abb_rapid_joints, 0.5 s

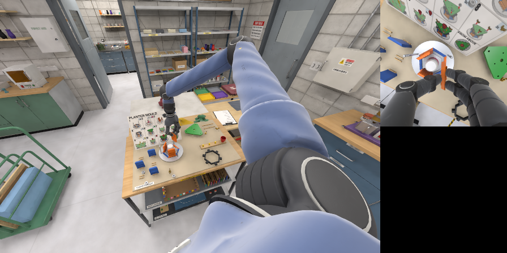R joints 110 49 -136 100 -59 6 -137, 749 -445 1067, 1 -3 -100, 8 -100 3, 5, tips 0 -14 176, 15 12 178, -15 13 178. Torso joints 935. Base. Camera 121 -67 1760, 57 -50 -65, -66 -75 0
MoveAbsJ [110.2,49.1,-136.2,100.4,-58.7,5.6,-136.9], vmax, fine, tool0;
g_MoveTo 4.6;
Set_thumb [0.0,-14.3,176.5];
Set_index [15.2,12.3,178.4];
Set_middle [-15.2,13.3,177.8];
Set_torso [935.2];
Set_base [0.0,0.0,0.0];

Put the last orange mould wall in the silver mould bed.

MoveAbsJ [109.1,49.4,-135.3,100.1,-59.1,4.6,-137.1], vmax, fine, tool0;
g_MoveTo 0.0;
Set_thumb [0.0,-1.3,170.6];
Set_index [15.2,1.0,174.3];
Set_middle [-15.2,3.2,173.9];
Set_torso [933.7];
